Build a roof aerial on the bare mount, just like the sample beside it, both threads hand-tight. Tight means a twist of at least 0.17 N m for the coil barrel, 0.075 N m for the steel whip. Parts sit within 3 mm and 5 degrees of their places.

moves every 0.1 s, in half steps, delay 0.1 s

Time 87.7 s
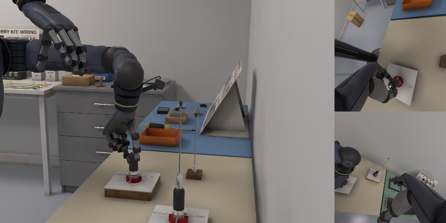C513 R444524459500600500589500455096t515488623i521606624m504606625r487607622l472604602e373499410 L477588499524591465553458427013t517473625i515437625m507455562r490457556l478458550e460532570

L503500503502524499500
hold
hold
L498500501499490498500t500486497i502511497
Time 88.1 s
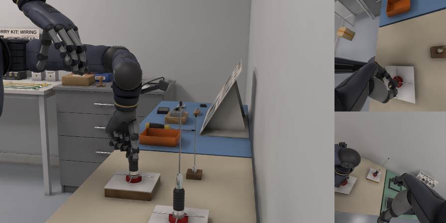C513 R444523459500600500589500455096t515488623i521606624m504606625r487607622l472604602e373499410 L477588499518591462540458418013t517474625i515437625m507455562r490457556l478458550e460532570

L498500501499476498500t500495499i501504499
L497500500499454498500t500501500i500499500
L495500497500432500500t501502500i500498500e499502498
L495500494500410500500t502502500i500497500
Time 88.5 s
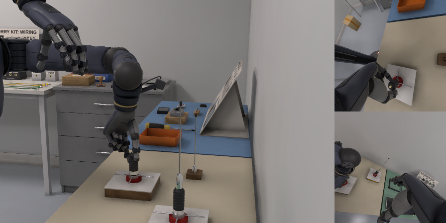C513 R444523460500600500589500455096t515488623i521606624m504606625r487607622l472604602e373499410 L477588499527591468558458431016t515476625i516436625m507455562r490457556l478458550e460532570

L496500493500398500500t502503500i500496500
L497500490499392498500t500503499i499495500m500501505r500502504l500501504e500504500
L497498490499390498500t499501499i499496500m500501506l500501503
L500498490497390500500t499499500i500497500m499500507r500502507l501502506
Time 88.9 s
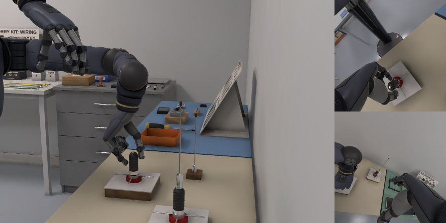C513 R444524460500600500589500455096t515488623i521606624m504606625r487607622l472604602e373499410 L477588498543590496590457490021t517479624i515431625m507456565r490458558l478459552e460533569

L502500490498392501500t499499500i500498500m499500506r500501504l500501502
L505500493500392500500m500500502r500500504l500500502e500498510
L506500492500390500500m500500502r500500502l500500502e500494516
L508500494499390498500m500500502r500500502e499494521
